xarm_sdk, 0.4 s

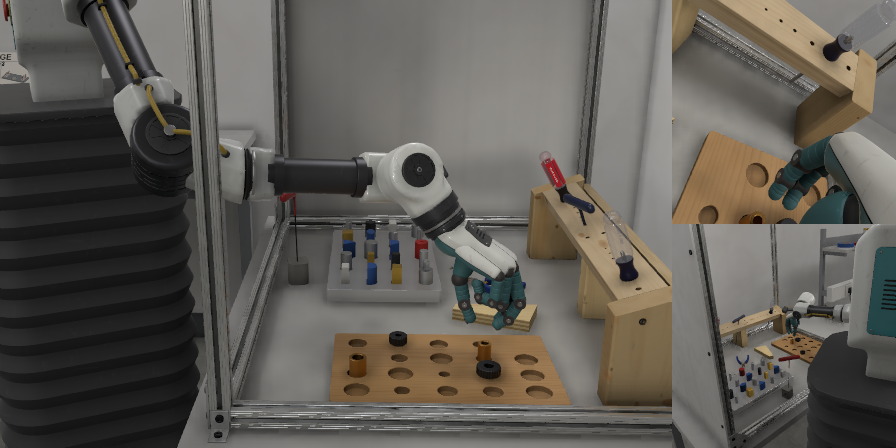R 442 -583 861, 0 1 -100, 78 -63 0, 22, tips 15 28 124, 24 65 125, 7 66 125, -10 40 66, -21 39 59. Base. Camera -102 -1399 1315, 35 88 -32, 93 -38 -1
arm.set_servo_cartesian([442.3, -583.0, 861.5, -179.8, -0.4, 51.0])
arm.set_gripper_position(197)
arm.move_thumb(14.5, 28.3, 124.3)
arm.move_index(23.8, 65.4, 125.4)
arm.move_middle(6.6, 65.6, 125.3)
arm.move_ring(-9.7, 40.0, 65.7)
arm.move_little(-21.0, 38.9, 59.2)
base.move(0.0, 0.0, 0.0)

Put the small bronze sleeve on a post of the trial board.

arm.set_servo_cartesian([443.1, -583.6, 853.0, -179.8, -0.4, 51.0])
arm.set_gripper_position(256)
arm.move_thumb(14.5, 24.3, 124.3)
arm.move_index(23.8, 69.4, 125.4)
arm.move_middle(6.6, 69.1, 125.3)
arm.move_ring(-9.8, 39.9, 65.8)
arm.move_little(-20.8, 39.0, 59.3)
